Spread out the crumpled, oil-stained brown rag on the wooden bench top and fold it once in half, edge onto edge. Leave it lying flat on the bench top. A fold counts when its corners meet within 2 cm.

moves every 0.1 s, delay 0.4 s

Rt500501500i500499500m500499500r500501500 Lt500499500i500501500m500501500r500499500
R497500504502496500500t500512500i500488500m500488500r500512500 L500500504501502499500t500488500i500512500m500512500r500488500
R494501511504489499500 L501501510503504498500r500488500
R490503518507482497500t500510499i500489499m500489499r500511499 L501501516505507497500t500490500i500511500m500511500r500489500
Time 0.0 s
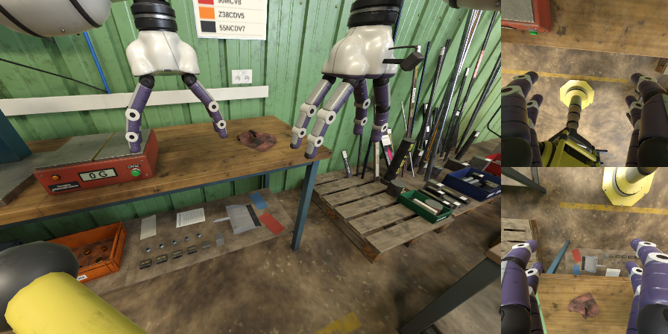C532 R563545365500600500409500459201t529383735i529616735m471616735r471384735e626482267 L454546374500600500591500541202t529617735i529383735m471383735r471617734e348491331

R487504523509477497500t500506499i500490499m500490499r500510499 L502501520507509497500t500494500i500511500m500511500r500489500
R486503525510475497500t500505500i500489500m500489500r500511500 L502501522508510496500t500495500i500511500m500511500r500489500
R487503526511474497500t500506500i500488500m500488500r500512500 L503501523508510495500t500494500i500511500m500511500r500489500e490511500
R486504528512473497500t500508500i500488500m500488500r500512500 L501502524508510495500t500493500i500511500m500511500r500489500e488512499
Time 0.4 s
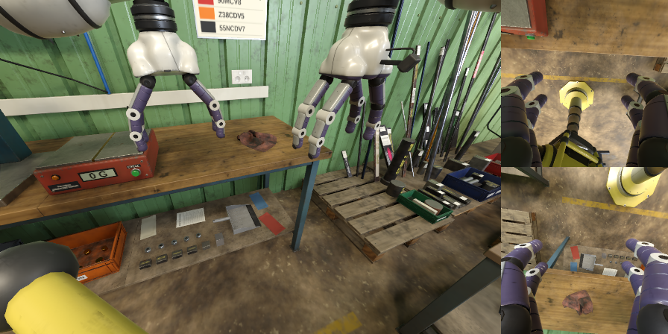C532 R561545369501600505416504445182t529396735i529604735m471604735r471397735e625483269 L454546378502600504593496535183t529604735i529396735m471396735r471604735e347493331

R486504527512473497500t500508500i500488500m500488500r500512500 L502501524508510495500t500492500i500511500m500511500r500489500e488513500
R487504526512474498500t500508500i500488500m500488500r500512500 L502502523509510495500t500492500i500511500m500511500r500489500e487515501
R486505527512474498500t500508500i500488500m500488500r500512500 L502502523509510495500t500492500i500511500m500511500r500489500e486516500
R487507527512475496500t500509500i500488500m500488500r500512500 L502502524509510495500t500491500i500511500m500511500r500489500e487516500
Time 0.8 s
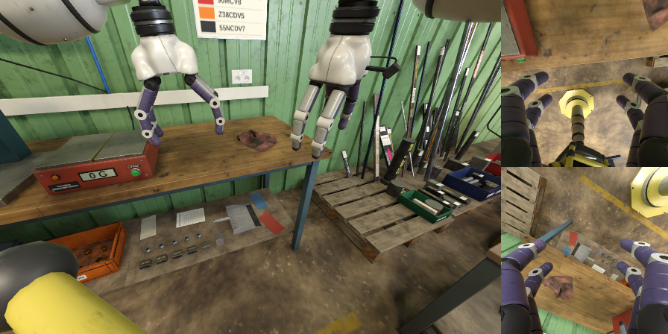C532 R555547381501598520445517418159t529404734i529589734m471589734r471411734e624487272 L455546388510599513597488520161t529596735i529410735m471410735r471590735e344497332

R486507528513475492500t500510500i500488500m500488500r500512500 L502503525510510496500t500491500i500511500m500511500r500488500e489515500
R485507527513476489500t500510500i500488500m500488500r500512500 L502503524511509497500t500491500i500512500m500512500r500488500
R485508526514477488500t500510500i500488500m500488500r500512500 L502503523511509497500t500491500i500512500m500512500r500488500
R485509527514477489500t500510500i500488500m500488500r500512500 L502503524511509497500t500490500i500512500m500512500r500488500
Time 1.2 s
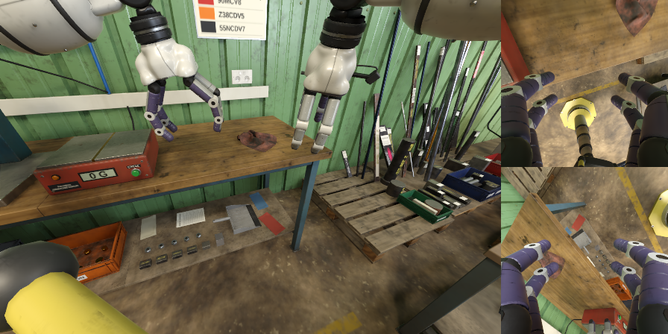C532 R549549393496594533481532407133t529415734i529574734m471574734r471426734e626492275 L457547399518596522598481502136t529585735i529424735m471424735r471576735e339503333

R486511528514477489500t500511500i500488500m500488500r500512500 L502504524511509497500t500490500i500512500m500512500r500488500
R486512528514476488500t500512500i500488500m500488500r500512500 L502504524511509497500t500489500i500512500m500512500r500488500
R486511527514476488500t500512500i500488500m500488500r500512500e505509504 L502504523511510497500t500489500i500512500m500512500r500488500e488515498
R487511526513477489500t500512500i500488500m500488500r500512500 L502504523510509497500t500488500i500512500m500512500r500488500
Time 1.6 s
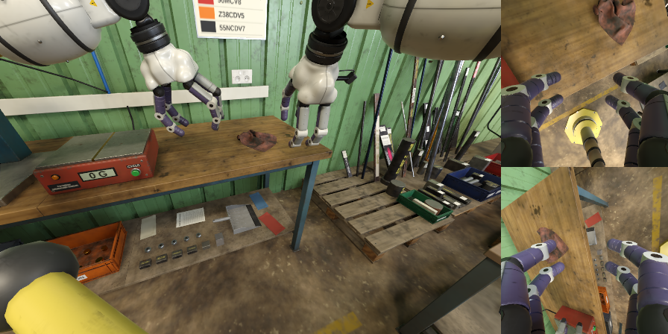C532 R542552407496587549526549416101t529430734i529557734m471557734r471443734e624495279 L458548411526591533596478483106t529571735i529440735m471440735r471560735e336509334

R488512526513478488500t500512500i500488500m500488500r500512500 L502504523511509497500t500488500i500513500m500513500r500487500
R487515529514479486500t500512500i500495500m500495500r500505500 L502505525512509498500t500488500i500511500m500511500r500489500
R485515528514481484500t500512500i500495500m500495500r500505500 L502506525512508498500t500487500i500506500m500506500r500494500
R484515527515482481500t500512500 L503505524512508499500t500487500i500504500m500504500r500497500
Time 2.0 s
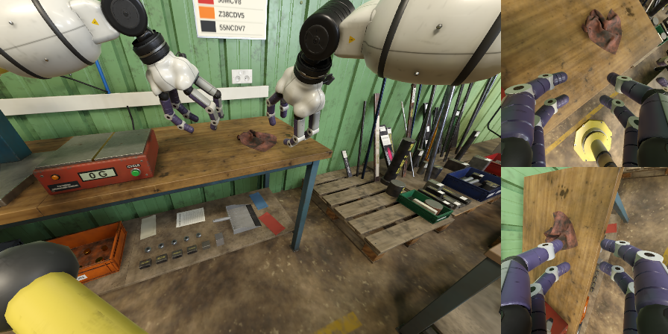C532 R537556418493579560557553438075t529444734i529545734m471545734r471455734e624500282 L459549420533585540593479469080t529559735i529453735m471453735r471547735e332514334

R485516528515483481500t500502499i500494499m500494499r500506499 L502506523512508499500t500498499i500503499m500503499r500497499
R485517528515482481500t500509497i500483495m500483495r500517495 L502506524513507499500t500494498i500512497m500512497r500488497e490515497
R487518527515482481500t500504499i500495499m500495499r500505499 L502506524513507499500t500499500i500501500m500501500r500499500e490514496
R487517526515483482500t500511498i500490497m500490497r500510497 L502506522512508499500t500491499i500508498m500508498r500493498e491514497
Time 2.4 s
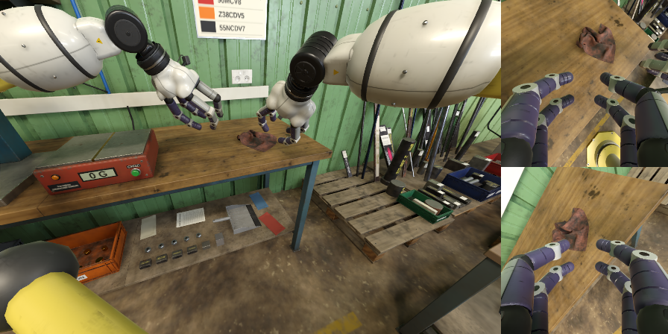C532 R531562430492569571584543468051t529460734i529537734m471537734r471463734e621504286 L461551431539578548587485454053t529542735i529463735m471463735r471537735e329521335

R487517525514484482500t500497501i500506502m500506502r500494502 L501506522512507498500t500487497i500513496m500513496r500487496
R489514522512486485500t500497502i500509503m500509503r500491503 L501506520510506498500t500498500i500495501m500495501r500505501
R491511517510488488500e494507505 L501504515509505499500t500504502
R496507511507493493500 L501502509506503499500
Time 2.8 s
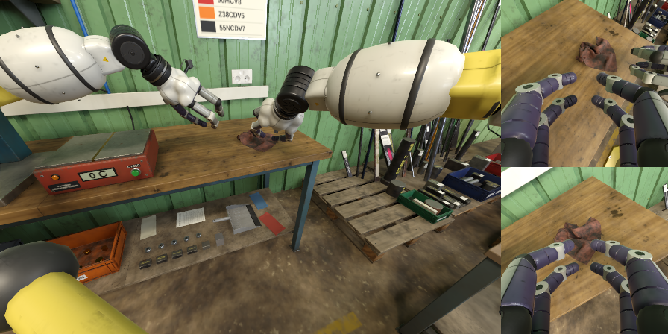C532 R524569443490557582598520498034t529467733i529527732m471527732r471473732e615508290 L462553441546569556581494442043t529537734i529469734m471469734r471531734e327526334

Ri500502500m500502500r500498500
R500501500501499500500
hold
hold
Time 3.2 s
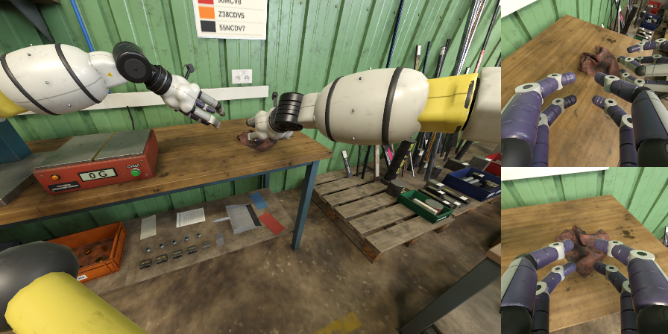C532 R520573451485548587599500516045t529464734i529535735m471535735r471465735e611511293 L462555448550562560577500436044t529535735i529466734m471466734r471535734e325530334

R499506507502500500500 L500501501
R498514515505500501500
R497522518506500502500
R497524515506500501500
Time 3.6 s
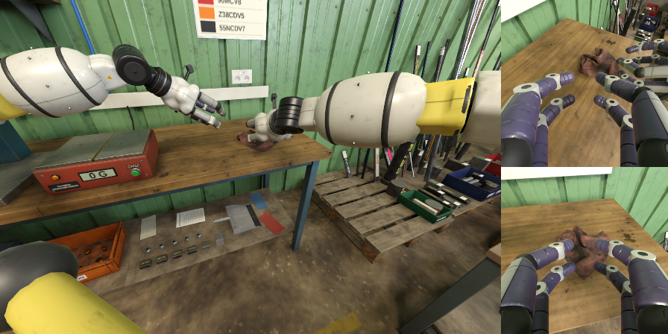C532 R520573451485547587598500517046t529464734i529536735m471536735r471464735e612511293 L462555448551561560577500436046t529536735i529465734m471465734r471536734e324531334

R498521509505501501500
R499519504
R500514501501500500500
Re500502501
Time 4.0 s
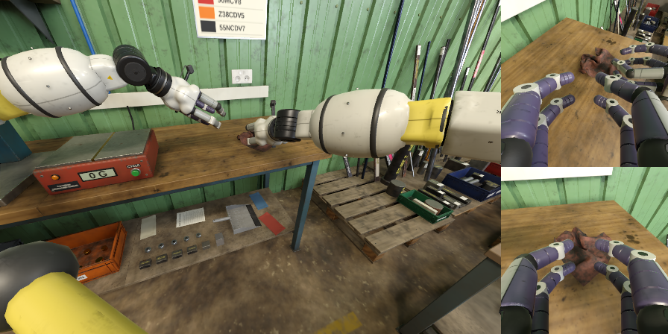C532 R519581457484541590598500517046t529464734i529536735m471536735r471464735e611520297 L462555448551562560577500436046t529536735i529465734m471465734r471536734e324531334

hold
hold
hold
hold
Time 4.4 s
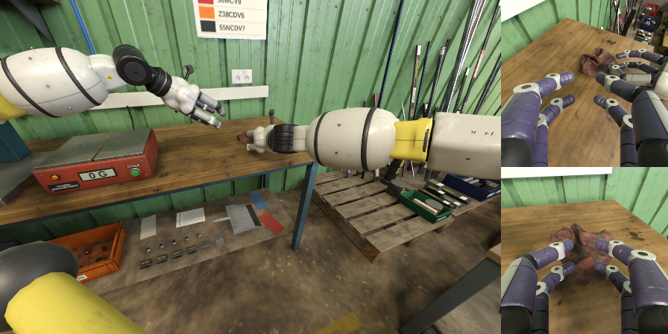C532 R519586458485539591599500517046t529464734i529536735m471536735r471464735e611526299 L463555449551561560577500436046t529536735i529465734m471465734r471536734e324531334

hold
R500501500
R500503500
R500503500
R500503500
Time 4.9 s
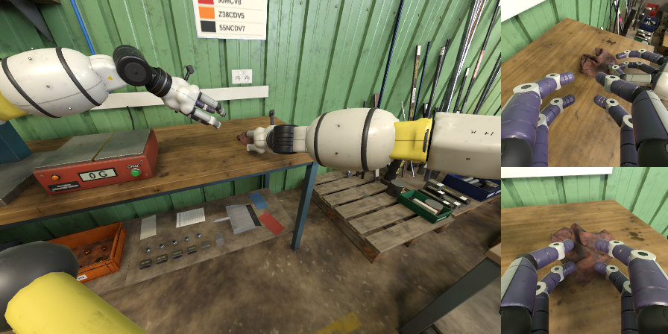C532 R519586458485539591599500517046t529464734i529536735m471536735r471464735e611525299 L463555449551561560577500436046t529536735i529465734m471465734r471536734e324531334

R500503500
R500503500
hold
Rt500505500i500495500m500495500r500505500
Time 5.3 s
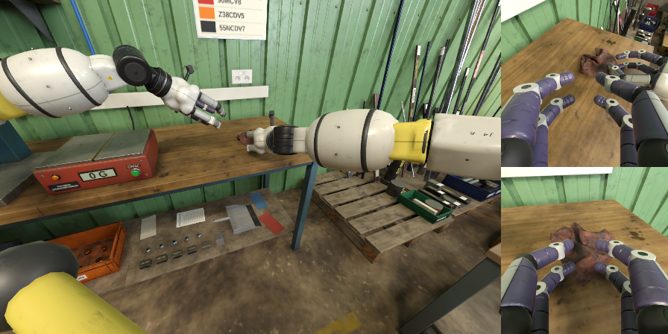C532 R519587458485539591599500517046t529464734i529536735m471536734r471464735e611526299 L463555449551561560577500436046t529536735i529465734m471465734r471536734e324531334

hold
Rt500505500i500495500r500505500
Rt500505500i500495500m500495500r500505500
Rt500505500i500495500m500495500r500505500
Rt500505500i500495500m500495500r500505500
Rt500505500i500495500m500495500r500505500
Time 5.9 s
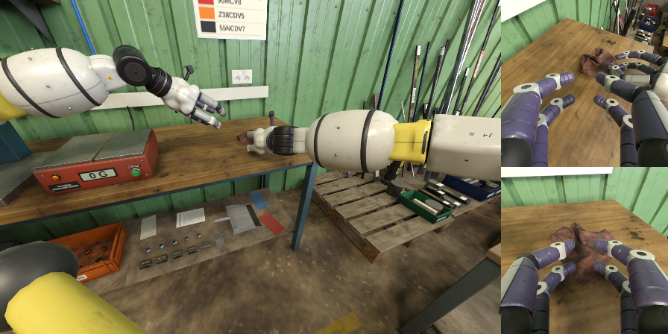C532 R519587458485539591599500517037t529469734i529532735m471532734r471468734e611526299 L463555449551561560577500436046t529536735i529465734m471465734r471536734e324531334

Rt500505500i500495500m500495500r500505500
Rt500505500i500495500m500495500r500505500
Rt500505500i500495500m500495500r500505500
Rt500505500i500495500m500495500r500505500
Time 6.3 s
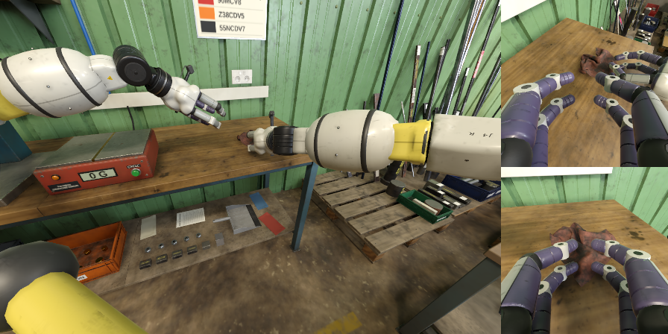C532 R519587458485539591599500517025t529475734i529526735m471527734r471473735e611526299 L463555449551561560577500436046t529536735i529465734m471465734r471536734e324531334

Rt500505500i500495500m500495500r500505500
Rt500505500i500495500m500495500r500505500
Rt500505500i500495500m500495500r500505500
R500502500t500505500i500495500m500495500r500505500
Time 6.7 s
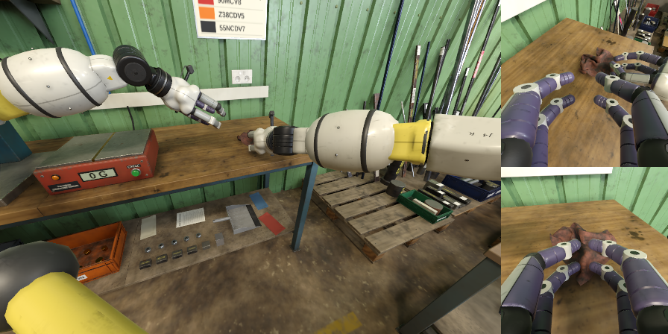C532 R519587458485539591599500517011t529482734i529519735m471521735r471479735e611526299 L463555449551561560577500436046t529536735i529465734m471465734r471536734e324531334

Rt500505500i500495500m500495500r500505500
Rt500505500i500495500m500495500r500505500
Rt500505500i500494500m500495500r500505500
R500503500i500493499m500494500r500506500
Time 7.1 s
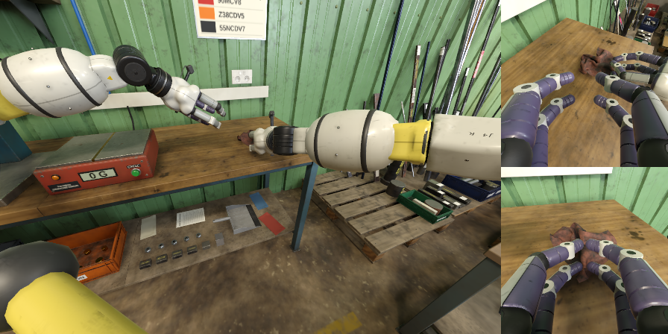C532 R519587458485539591599500517000t529488734i529514735m471516735r471484735e611526299 L463555449551561560577500436046t529536735i529465734m471465734r471536734e324531334

Rt500505499i500492498m500493499r500507499
Rt500507497i500490496m500492497r500508497
R500503501t500516493i500478490m500480491r500520491
R501498501500499500500t500524488i500466482m500468483r500532483
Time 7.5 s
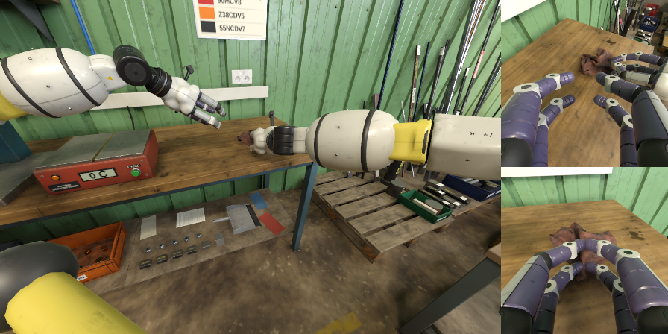C532 R519587458485539591599500517000t529491736i529512737m471513736r471488737e611526299 L463555449551561560577500436046t529536735i529465734m471465734r471536734e324531334

R502491501500498500500t500529485i500459477m500461478r500540478 L501501499
R510488500499496500500t500528485 L507503492501499500500
R519489498498494500500 L514506484501497499500
R530491497496491499500e524479484 L524511476502496499500
R536492497495489499500e522472481 L529514472503495499500
R535492498496490500500 L531514476503495499500
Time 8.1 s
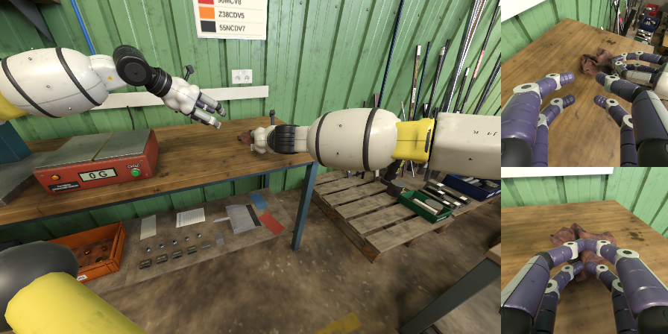C532 R521584458482540590598500519000t529493735i529511736m471513736r471488736e614524298 L464556447551561561577500436046t529536735i529465734m471464734r471536734e325531334

R532494499497491500500e518486487 L532512483502496498500e517486512
R529498501497492499500e520499491 L534512490501497499500e521483515
R527499501498492499500e526515495 L536511495501498499500e525483517
R525500501498493500500e535536498 L537511498502498499500e529484519
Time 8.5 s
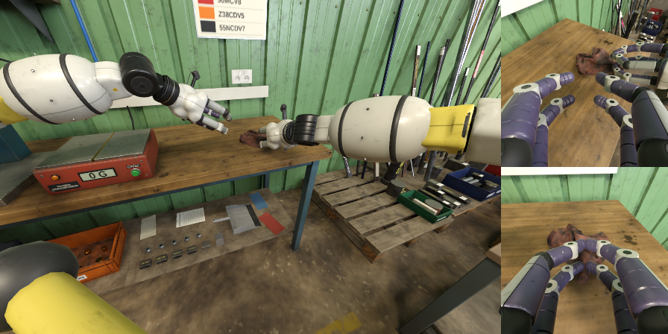C532 R532581457473543586595499531000t529493735i529511736m471513736r471488736e623516291 L473560438548558566581501441046t529536735i529464734m471464734r471536734e327529336

R528501502498493500500e536547499 L539511500502498499500e533486522
R530502503498492500500e532549499 L543512499502497498500e539486524
R531501503499491500500 L544512499503497498500e542485523
R530502503500491500500m500461479 L544512499503497498500
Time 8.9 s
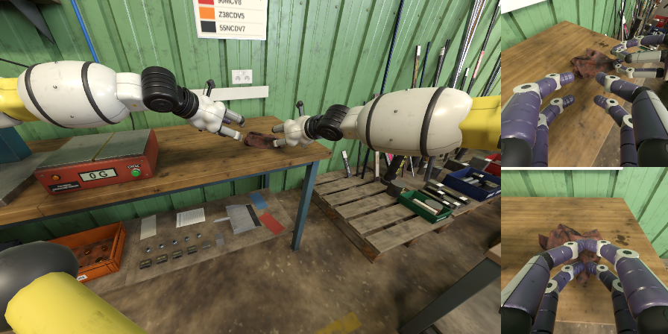C532 R543581457463547581591499542000t529493735i529511736m471513736r471488736e634522289 L488564435545555570584500446046t529536735i529464734m471464734r471536734e338522344

R527502502500492500500 L539511499503498499500
R522502502500494500500 L532509499502498499500
R513501501500497501500 L518504499
R504501501501499501500 L506501500501500499500
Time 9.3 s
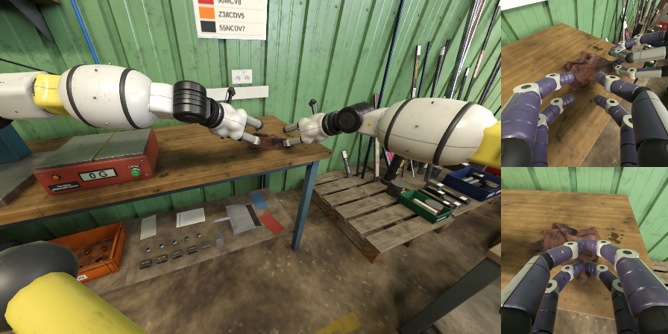C532 R555581457455550574585500552000t529493735i529511736m471512736r471488736e645540289 L505569435543551575587500450046t529536735i529464734m471464734r471536734e356515354

R499501501501500500500 L499500500
hold
hold
hold
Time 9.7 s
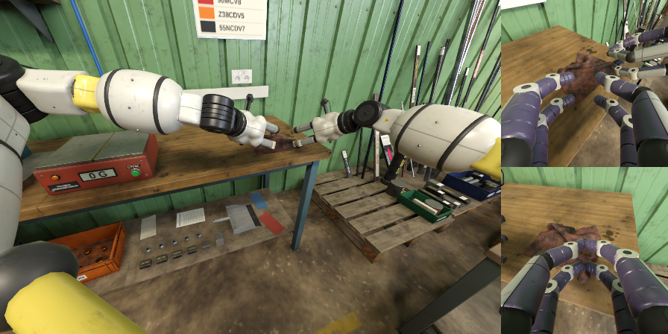C532 R562582458449550570581501559000t529493735i529511736m471512736r471488736e647548289 L517572435540549577588501453046t529536735i529464734m471464734r471536734e366514359

hold
hold
L500500500
hold
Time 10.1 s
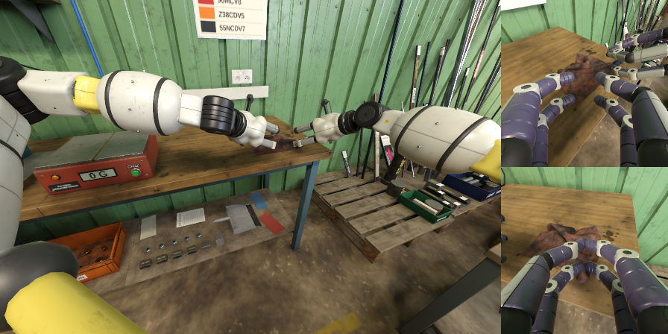C532 R562582458449550570581500559000t529493735i529511736m471512736r471488736e647548289 L517572435541549577588500453046t529536735i529464734m471464734r471536734e366515358

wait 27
L501507511502500499500e501505503
L502515521504500498500e502513507
L502521528505500497500e502519509
L501521528506500497500e501523510
L501520523505500497500e500521509
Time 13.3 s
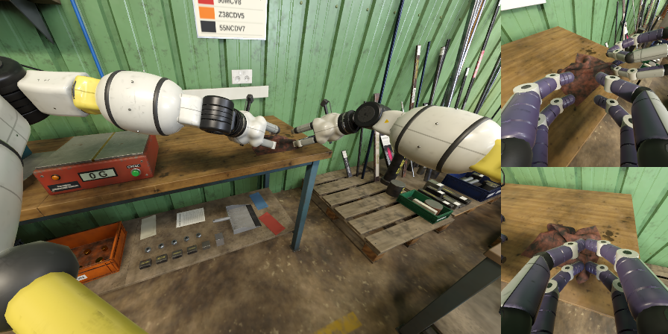C532 R562582458449550570581500559000t529493735i529511736m471512736r471488736e647548289 L517573436541548578588500453046t529536735i529464734m471464734r471536734e366516359

L501519515503501497500e500516506
L500517507e500513504
L500515502
L500510500501500500500
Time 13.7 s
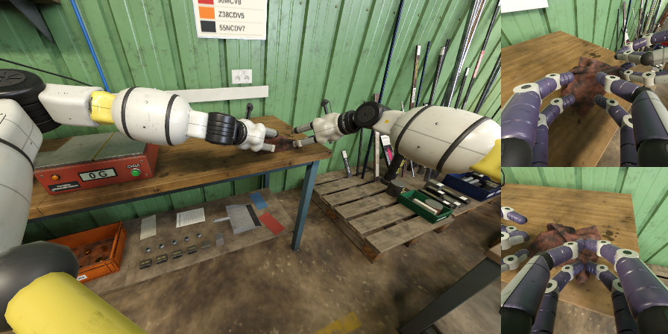C532 R562582458449550570581500558000t529493735i529511736m471512736r471488736e647548289 L518581448543541581588500453046t529536735i529464734m471464734r471536734e367523363

hold
hold
hold
hold
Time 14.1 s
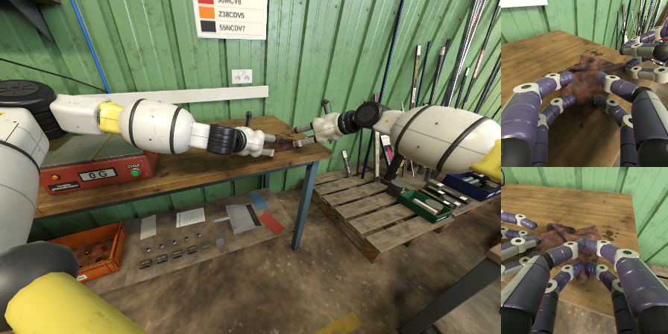C532 R562582458449550570581500559000t529493735i529511736m471512736r471488736e647548289 L518587449544539581588500453046t529536735i529464734m471464734r471536734e367527364

Lt500494500i500505500m500505500r500495500
hold
Lt500494500i500505500
Lt500494500i500505500m500505500r500495500
Lt500495500i500505500m500505500r500495500
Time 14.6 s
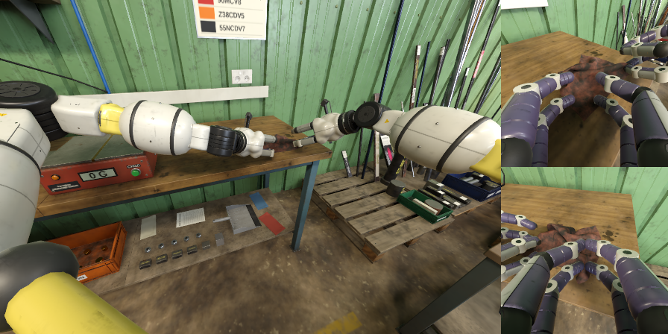C532 R562582458449550570581500559000t529493735i529511736m471512736r471488736e647548289 L518587449544539581588500453044t529535735i529465734m471465734r471535734e367527364

Lt500494500i500505500
Lt500495500i500505500m500505500r500495500
Lt500495500i500505500m500505500r500495500
Lt500495500i500505500m500505500r500495500
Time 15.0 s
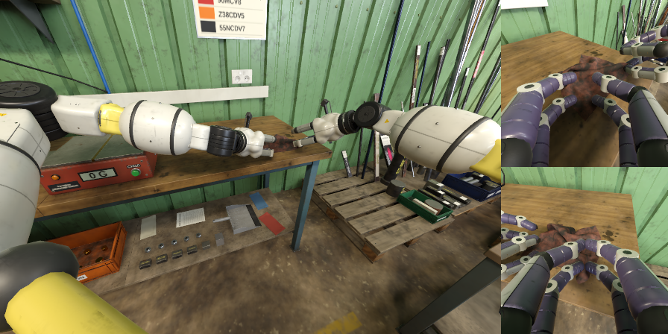C532 R562582458449550570581500559000t529493735i529511736m471512736r471488736e647548289 L518587449544539581588500453029t529526735i529472734m471471734r471529734e367527364

Lt500495500i500505500m500505500r500495500
Lt500495500i500505500m500505500r500495500
Lt500495500i500505500m500505500r500495500
Lt500495500i500505500m500505500r500495500
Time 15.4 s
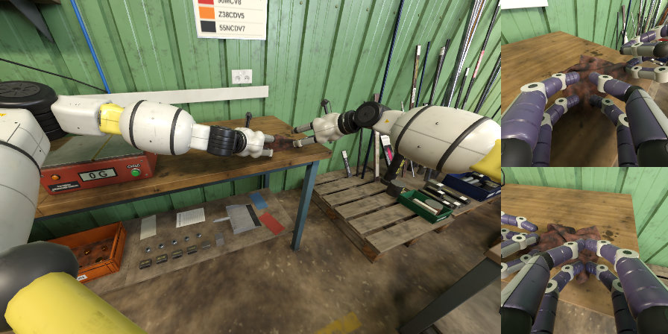C532 R562582458449550570581500559000t529493735i529511736m471512736r471488736e647548289 L518587449544539581588500453015t529519735i529479735m471477734r471523734e367527364

Lt500495500i500505500m500505500r500495500
Lt500495500i500505500m500505500r500494500
Lt500495500i500505500m500505500r500494500
Lt500495500i500506500m500505500r500494500
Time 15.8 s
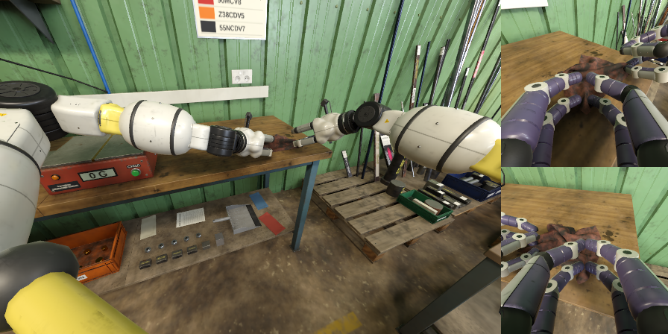C532 R562582458449550570581500559000t529493735i529511736m471512736r471488736e647548289 L518587449544539581588500453004t529513735i529484735m471482734r471519735e367527364

Li500507499m500505500r500493499
Lt500496499i500508499m500505500r500493499
Li500508498m500506499r500497498
Lt500494497i500508497m500505498r500493497
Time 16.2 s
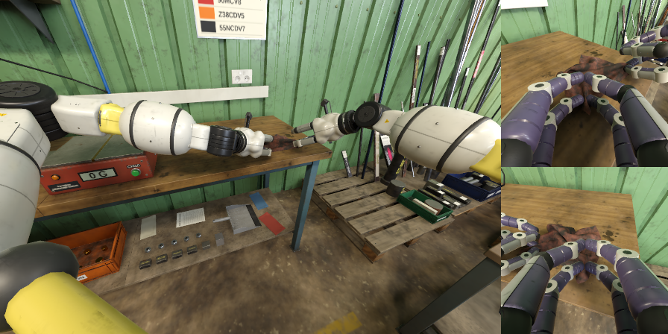C532 R562582458449550570581500559000t529493735i529511736m471512736r471488736e647548289 L518587449544539581588500453000t529509736i529487736m471488735r471514736e367527364

Lt500486493i500519491m500516492r500481491
R500496500 L500499500t500478489i500531484m500528486r500469485
R500488500 L500491500t500471485i500540478m500537480r500459479
R499480500 L499481500t500472485m500537480r500460479
R497476501 L497474500
R494474503501499501500 L494470502e494483491
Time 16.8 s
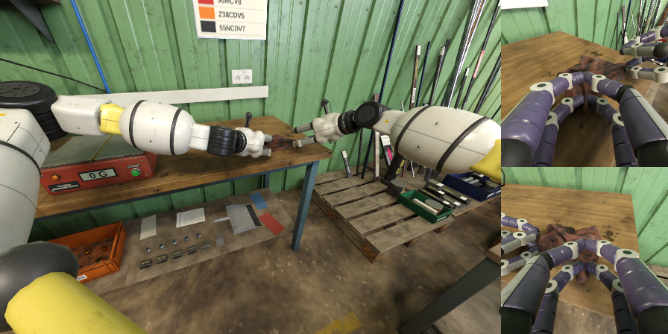C532 R562581458449550570581500558000t529493735i529511736m471512736r471488736e647548289 L518586449544539581588500453000t529508736i529489736m471489735r471514736e367527364

R490469506502499501500 L489464505499499500500e491480488
R487463507503499502500 L487455505e488480486
R484457507503498502500 L484450505499499501500e489479485
R484457509503498502500 L484449506e489479484
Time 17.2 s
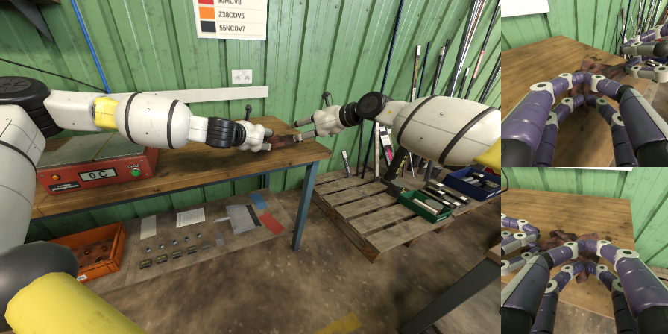C532 R561572458448549570581500559000t529493735i529511736m471512736r471488736e645544289 L517577450544539581588500453000t529507735i529489736m471489735r471513736e366523362

R482459511504499502500 L482450508499499501500
R478459514505499503500 L478451510501497500500
R474460518505500503500 L475456513503495499500e489490488
R471462522506502504500 L472461515505493498500e490494490
